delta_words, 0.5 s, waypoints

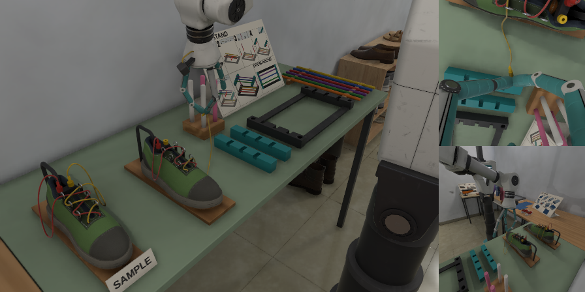R -34 412 810, 3 98 21, -55 -16 82, 64, tips 0 -3 199, 5 3 199, -93 53 196. Camera 1419, 0 54 84, 100 -1 0

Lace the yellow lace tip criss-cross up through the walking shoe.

R left 20 down 26 near 22 tipaway 4 cw 20 tipright 1 close 1t500506498i492492496m501500500
